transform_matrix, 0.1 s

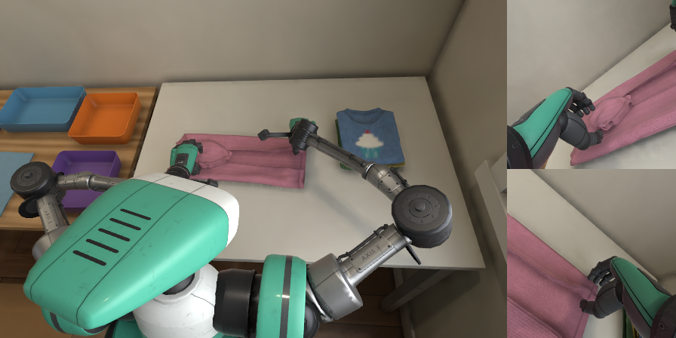R 624 -199 818, 6 0 -100, 100 7 6, 42, tips 15 18 125, 21 75 125, 4 75 125, -12 76 122, -28 77 109. L 530 96 834, 45 4 -89, -89 -6 -45, 42, tips 15 -18 124, 21 -75 125, 4 -75 125, -12 -76 122, -28 -78 109. Base. Camera -1 -221 1642, 53 15 -84, 13 -99 -9
right matrix: -0.067 0.996 0.058 0.624 0.998 0.067 0.002 -0.199 -0.002 0.058 -0.998 0.818; gripper: 0.042; thumb: 0.015 0.018 0.125; index: 0.021 0.075 0.125; middle: 0.004 0.075 0.125; ring: -0.012 0.076 0.122; little: -0.028 0.077 0.109
left matrix: 0.071 -0.889 0.451 0.530 -0.997 -0.060 0.037 0.096 -0.006 -0.453 -0.892 0.834; gripper: 0.042; thumb: 0.015 -0.018 0.124; index: 0.021 -0.075 0.125; middle: 0.004 -0.075 0.125; ring: -0.012 -0.076 0.122; little: -0.028 -0.078 0.109
base: 0.000 0.000 0.000

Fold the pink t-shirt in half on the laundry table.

right matrix: -0.067 0.992 -0.104 0.625 0.998 0.066 -0.011 -0.198 -0.004 -0.105 -0.995 0.818; thumb: 0.015 0.017 0.124; middle: 0.004 0.076 0.126
left matrix: 0.062 -0.899 0.434 0.528 -0.998 -0.055 0.029 0.095 -0.002 -0.435 -0.900 0.837; ring: -0.012 -0.076 0.121; little: -0.027 -0.078 0.109
